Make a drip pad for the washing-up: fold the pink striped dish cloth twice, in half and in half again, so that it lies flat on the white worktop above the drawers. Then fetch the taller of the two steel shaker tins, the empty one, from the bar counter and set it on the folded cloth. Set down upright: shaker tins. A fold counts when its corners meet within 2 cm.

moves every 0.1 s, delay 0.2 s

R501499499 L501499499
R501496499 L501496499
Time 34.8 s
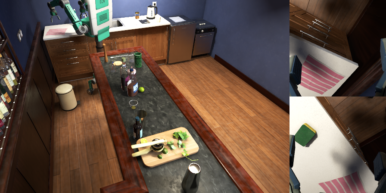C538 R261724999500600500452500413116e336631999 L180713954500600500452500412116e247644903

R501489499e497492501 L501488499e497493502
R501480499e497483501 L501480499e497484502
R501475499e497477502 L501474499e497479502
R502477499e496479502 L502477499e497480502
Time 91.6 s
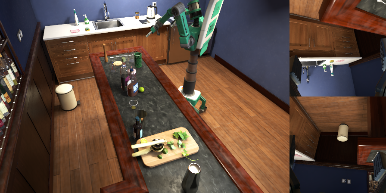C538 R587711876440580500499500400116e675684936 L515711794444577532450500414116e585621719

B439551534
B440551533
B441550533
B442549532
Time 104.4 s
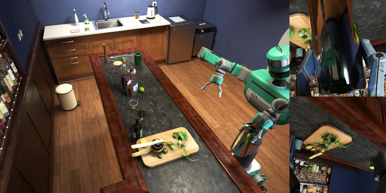C538 R616711522461580455575500434116e628684629 L636698416439577479532500405071e744629398

hold
hold
hold
B500498499
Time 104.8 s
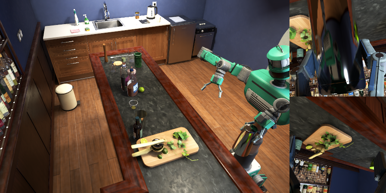C538 R616711522461580455575500434116e628684629 L636698417439577480532500405071e743629397

B500493497
B500486494
R500499504 B499479491
B499471488
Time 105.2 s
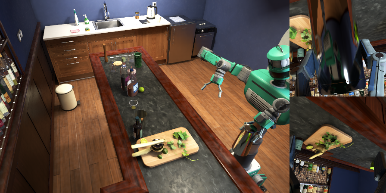C538 R616711524460580456575500434116e628684632 L635699418439577481531501405071e742629400

B498464485
B498457482
B498452479
B498446476
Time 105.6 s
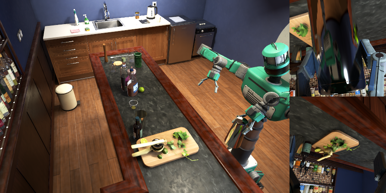C538 R612711543459580457572500431116e631685651 L627699437438577483527500404071e733629414

B497442474
B496437472
B496433470
B496429468
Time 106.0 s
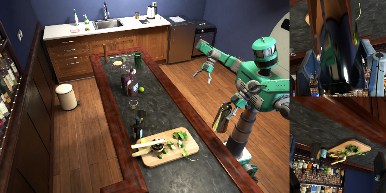C538 R608711579455580461566500425116e634685680 L614699472437577488519500402071e719629436

B496426467
B495424467
B495423466
B495423466
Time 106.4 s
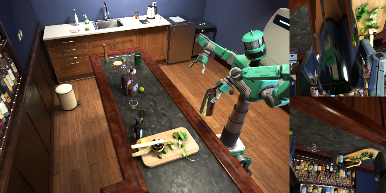C538 R607711614452580464560500420116e642685717 L604699507436577493511500401071e705629466

B496423466
B496424467
B496426467
B495429468
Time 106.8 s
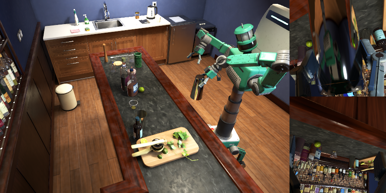C538 R610711662449580469551500414116e654684755 L595699556436577500500500400071e693629499

B496432470
B496436472
B497441474
B497446476
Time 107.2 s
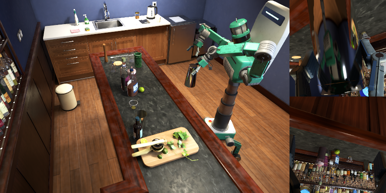C538 R616711695446580473544499410116e668684788 L593698590436577505493500400071e684629530

B498452478
B498458481
B498464484
B499471487
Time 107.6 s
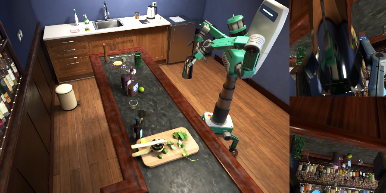C538 R622711724445580477538499407116e679684810 L592698621437577509486500401071e680629552

B499478490
B500486494
B500493497
B502497498
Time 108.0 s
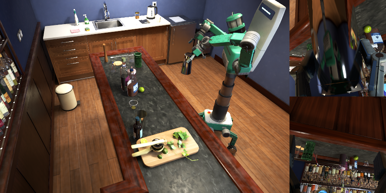C538 R625711734444580478536499407116e685684821 L593698632437577510483500401071e679630562

B504496497
B509493496
B513488493
B517484490
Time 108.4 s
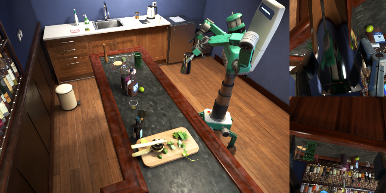C538 R624711734444580479535500406116e685684823 L591699633437577512482501402071e676629565

B521480488
B525477486
B529474484
B532471481
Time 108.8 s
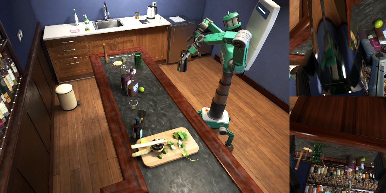C538 R619711750443580481531500405116e685685834 L582698650437577514479500402071e666629577

B535468479
B538465478
B542462476
B544459474
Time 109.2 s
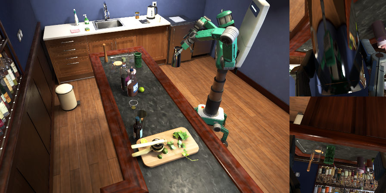C538 R613711769442580484526500403116e682684851 L570699670438577517474500404071e649629595

B546456472
B549454471
B552452470
B553451469
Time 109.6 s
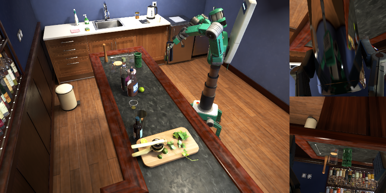C538 R604711802441580490517500402116e681684875 L553698707440577522465500406071e628629622

B554449468
B556447467
B557446466
B557446466
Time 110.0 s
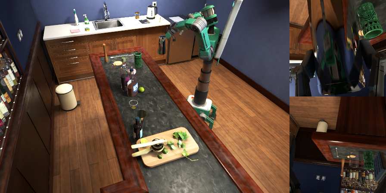C538 R598711837440580495508500400116e682684902 L539699748442577528457500410071e606629655

B557446466
B558445466
B558445466
B557446466
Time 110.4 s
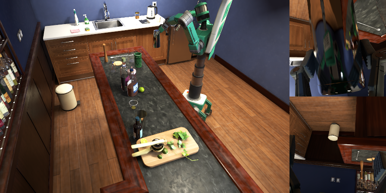C538 R596711875440580501499500400116e685684931 L528699792445577533448500415071e585629693

B556447466
B555448467
B554449468
B553450469
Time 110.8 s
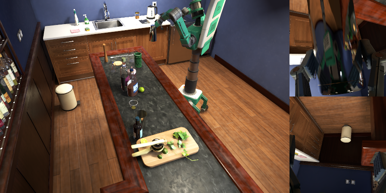C538 R597711907441580506490500400116e691684959 L522699830448577538441500419071e569629732

B551452470
B549454471
B546457473
B544459474
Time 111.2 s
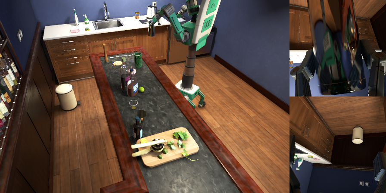C538 R601711945441580511481500402116e699684984 L520699875452577542434500425071e558629768

B541462476
B539464477
B535468479
B532471481
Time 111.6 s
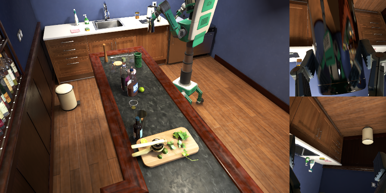C538 R606711968442580515475500403116e707684999 L520698904455577545429500429071e551629798

B528474484
B525477486
B521481488
B517485490
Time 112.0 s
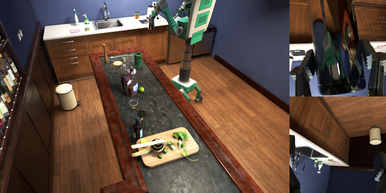C538 R611711988443580518470499405116e713684999 L522698928457577548426500433071e547629819

B512489493
B508492495
B505496497
B503499499
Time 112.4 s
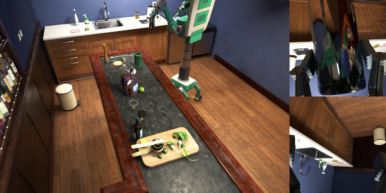C538 R613711995443580519468499405116e716684999 L523698937458577548424500435071e546629829

B506503499
B512505498
B519507496
B525509495
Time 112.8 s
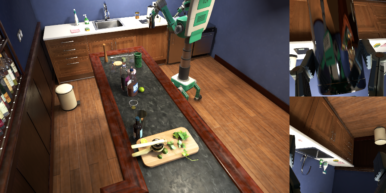C538 R612711996443580519467500405116e714684999 L522698938458577549424500435071e543629831

B531512493
B537514492
B542516491
B547518490
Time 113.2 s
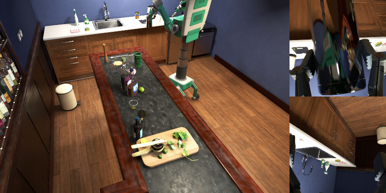C538 R602711999444580520466500406116e706684999 L511698947459577549423500436071e531629840

B552520489
B557521489
B561522488
B565524487
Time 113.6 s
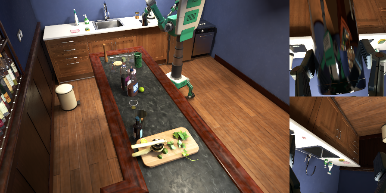C538 R584711999444580522463500407116e690684999 L491698964461577551421500439071e510629854

B567525486
B569525485
B571526485
B573527485
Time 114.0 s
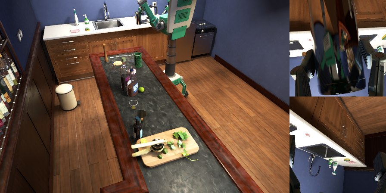C538 R566711999445580524459500409116e672684999 L471699982463577552419500442071e484629874

B573527485
B573527485
B573527485
B572526485
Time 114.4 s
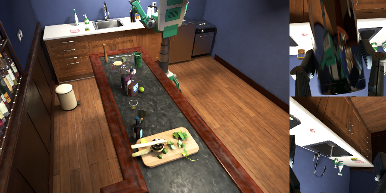C538 R544711999446580526455500411116e651684999 L447699999465577554416500445071e456629896

B570525485
B568525486
B565524487
B561523487
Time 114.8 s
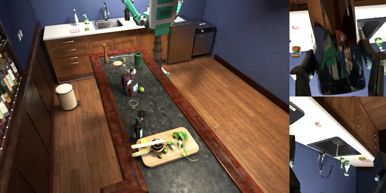C538 R522711999448580529451500413116e632684999 L423699999468577555414500449071e430629920

B557521488
B554520489
B549518490
B544516491
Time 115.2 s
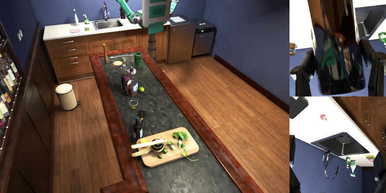C538 R509711999449580530449500414116e616684999 L408699999469577556412500452071e409629940

B538514492
B533512493
B527510494
B520508496
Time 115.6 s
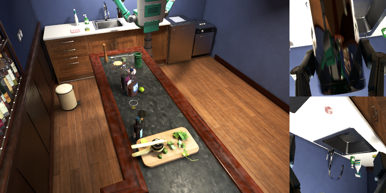C538 R498711999449580532447500415116e606684999 L397699999471577557411500454071e395629954

B514506497
B508503498
B503502499
B501506500
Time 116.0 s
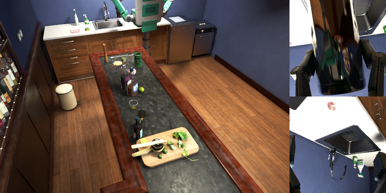C538 R494711999450580532446500416116e602684999 L392699999471577557411500455071e389629960

B501513500
B503521499
B504528499
B506535499
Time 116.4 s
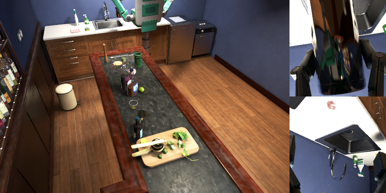C538 R491711999449580532446499416116e598684999 L389698999471577557411499455071e385629958

B507541498
B508546498
B509551498
B510556498
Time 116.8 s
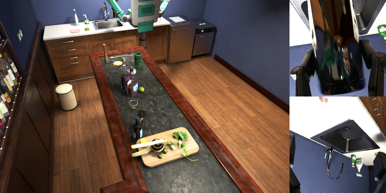C538 R473711999450580532445500416116e581683999 L371699999472577557410500456071e368630953

B511561497
B511565497
B512569497
B512572497
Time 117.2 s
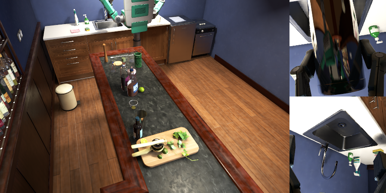C538 R449711999450580533445500417116e559684999 L347698999472577557410500456071e345630947

B513574497
B513576497
B513576497
B513576496
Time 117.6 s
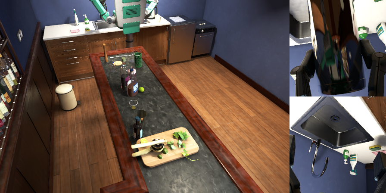C538 R424711999450580533444500417116e531684999 L322698999472577558410500457071e315629940

B513575497
B513574497
B513573497
B512570497
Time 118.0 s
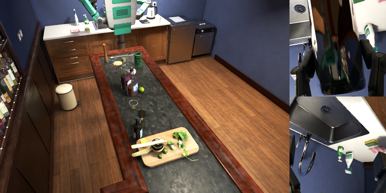C538 R395711999451580534443500418116e502684999 L292698999473577558409500458071e285629933

B511567497
B511562497
B510558497
B509553498
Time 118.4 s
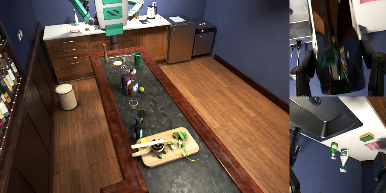C538 R365711999451580534442500418116e476684999 L262699999474577558409500459071e258629927

B508548498
B507542498
B506536499
B505529499
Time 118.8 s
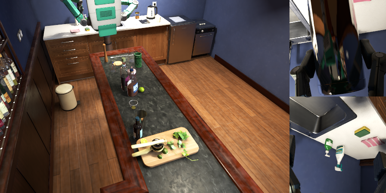C538 R347711999451580535442500419116e458684999 L244699999474577559409500459071e238629922

B504522499
B503515499
B502508500
hold
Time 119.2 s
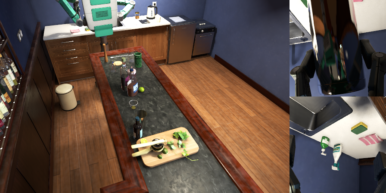C538 R340711999452580535442500419116e449685999 L237699999474577559409500459071e229629920

hold
hold
hold
hold
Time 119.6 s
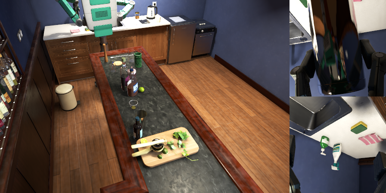C538 R340711999451580535442500419116e448685999 L237698999474577558409500459071e228629920

L498500499
L494506503e490507509
L487514509e479515516
L479523515e468524522
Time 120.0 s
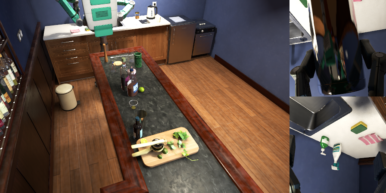C538 R340711999451580535442500419116e447684999 L236699999474577558409500459071e227630921

L473530519e471524525
R500499499 L470534521e479521527
L469535522e486518528
L469535522e488518529
